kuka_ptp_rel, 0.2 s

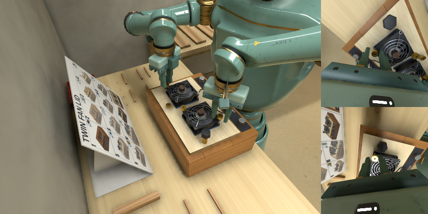R joints 97 33 -68 112 150 -141 -143, 440 -130 173, 0 0 -100, -99 -12 0, 24. L joints 142 24 -123 112 145 -79 109, 434 102 163, 0 0 -100, 29 -96 0, 28. Torso joints 270. Base. Camera 843 323 660, -44 -55 -71, -74 67 -6

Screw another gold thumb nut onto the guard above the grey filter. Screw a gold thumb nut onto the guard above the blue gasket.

R: PTP_REL {A1 -1.01, A2 -0.17, A3 0.09, A4 0.40, A5 -1.09, A6 0.22, A7 0.08}
L: PTP_REL {A1 0.05, A2 0.13, A3 0.14, A4 -0.12, A5 0.21, A6 -0.36, A7 13.95}
